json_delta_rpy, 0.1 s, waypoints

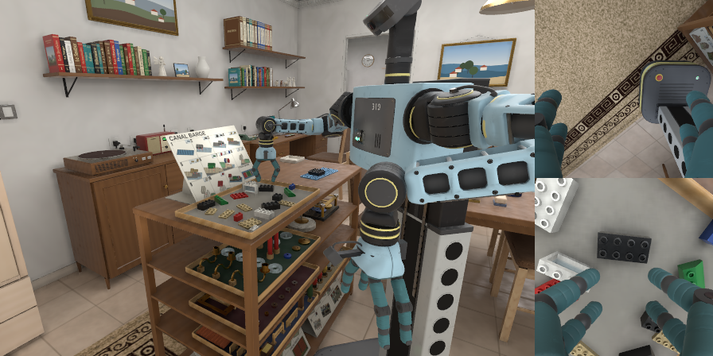R 306 -462 75, 1 -1 -100, -97 24 -1, 44, tips 18 -30 131, 19 30 131, -19 30 131, -19 -30 131. L 283 342 59, 0 0 -100, 0 -100 0, 112, tips 19 66 131, 19 -66 131, -19 -66 131, -19 66 131. Base. Camera 544 734 421, -19 -94 -27, -98 20 -2

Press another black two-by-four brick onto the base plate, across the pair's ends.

{"right": {"position": {"x": 2.3, "y": 36.5, "z": 2.5}, "rotation": {"roll": 0.2, "pitch": 0.3, "yaw": 3.9}, "thumb": {"thumb_x": 0.0, "thumb_y": 0.2, "thumb_z": 0.0}, "index": {"index_x": 0.0, "index_y": -0.3, "index_z": 0.0}, "middle": {"middle_x": 0.0, "middle_y": -0.3, "middle_z": 0.0}, "ring": {"ring_x": 0.0, "ring_y": 0.3, "ring_z": 0.0}}, "left": {"position": {"x": -0.1, "y": -0.3, "z": 0.7}, "rotation": {"roll": -0.1, "pitch": 0.1, "yaw": 0.0}}, "base": {"forward": 0.2, "left": -0.1, "turn_left": 0.1}}
